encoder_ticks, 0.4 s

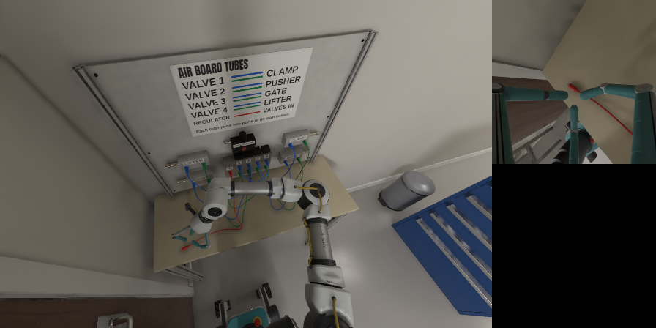R joints 103 27 -86 103 -74 63 -25, 471 160 52, -8 55 -83, 12 -83 -55, 24, tips 0 -18 168, 16 9 167, -15 9 168. Torso joints 203. Base. Head -16 53. Camera 221 -26 864, 57 -17 -80, -28 -96 0
3225,2352,1064,3216,1207,2768,1764,24,0,-18,168,16,9,167,-15,9,168,203,0,0,2048,1861,2654

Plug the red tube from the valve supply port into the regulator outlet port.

3191,2319,1051,3190,1197,2760,1712,24,0,-19,168,16,9,167,-15,9,168,203,0,0,2048,1860,2655
